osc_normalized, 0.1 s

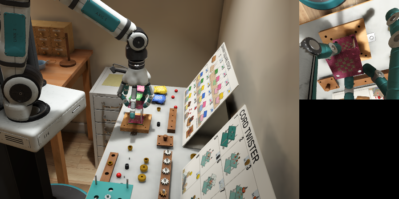R 388 210 98, 0 0 -100, 85 53 0, 53, tips 0 -35 146, 89 -29 145, 19 27 147, -21 28 147, -96 -31 142. Base. Camera 748 -686 658, -28 82 -49, 94 34 3

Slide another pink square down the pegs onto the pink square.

[-0.003, 0.007, -0.009, -0.001, 0.001, 0.009, 0.53, 0.000, 0.000, 0.000, 0.000, 0.000, 0.000, 0.000, 0.000, 0.000, 0.000, 0.000, 0.000, 0.000, 0.000, 0.000, 0.000, 0.000, 0.000]
